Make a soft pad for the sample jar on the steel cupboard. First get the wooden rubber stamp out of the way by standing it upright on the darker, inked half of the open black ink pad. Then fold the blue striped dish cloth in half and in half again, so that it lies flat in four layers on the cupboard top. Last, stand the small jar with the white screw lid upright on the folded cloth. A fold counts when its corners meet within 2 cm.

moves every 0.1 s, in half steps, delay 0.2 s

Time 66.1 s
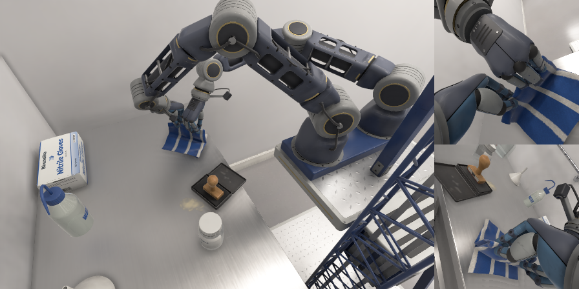C545 R477647410499600500439499420000t513526605i521538604m504540606r490537601e565590463 L461646420500600501451501413000t514469604i518456606m503458605r489462602e508550386

hold
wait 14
R501512498 L501512498
R498528496 L500526497
R496532492 L498528493
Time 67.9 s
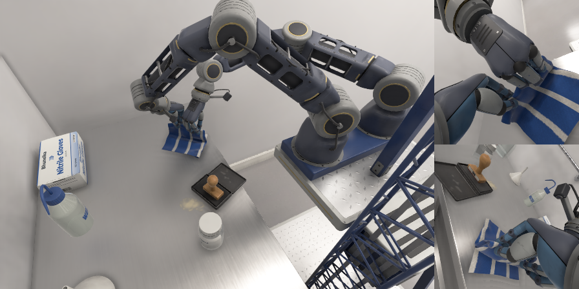C545 R477647410499600500439499420000t513526605i521538604m504540606r490537601e565589463 L460646420500600501451501413000t514469604i518456606m503458605r489462602e508550386

R497526488 L496522489
R493516480 L493516480
R489506474 L487508473
R487502471 L485504469
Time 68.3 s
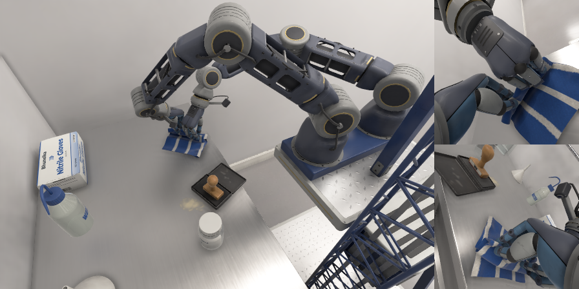C545 R476654409500600500439499420000t513526605i521538604m504540606r490537601e563593461 L459652418500600501451501413000t514469604i518456606m503458605r489462602e505554384

R488502469 L485502469
R487502471 L487500471
R489500472 L489500472
R489498472 L487500471
